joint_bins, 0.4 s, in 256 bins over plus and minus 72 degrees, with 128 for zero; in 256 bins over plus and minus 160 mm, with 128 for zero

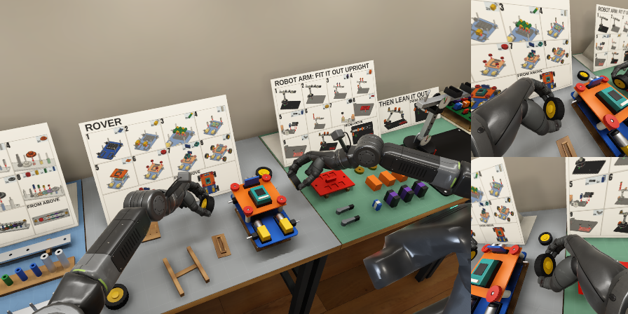R joints 95 53 -86 93 90 -41 64, 614 -150 76, -4 73 -68, 98 -10 -17, 48, tips 16 14 124, 24 77 125, 6 77 125, -10 43 56, -22 41 51. L joints 105 49 -100 87 111 -34 34, 621 141 80, -11 -65 -75, -99 13 3, 48, tips 16 -12 124, 24 -75 126, 7 -76 125, -10 -42 56, -22 -42 51. Torso joints 181. Base. Camera 25 292 758, 71 -29 -64, -37 -93 0

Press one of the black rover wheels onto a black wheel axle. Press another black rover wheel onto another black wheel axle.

109 128 140 122 159 145 102 89 128 128 128 128 128 128 128 128 128 128 128 128 128 128 128 115 130 135 127 146 139 126 88 128 128 128 128 128 128 128 128 128 128 128 128 128 128 128 128 128 128 128
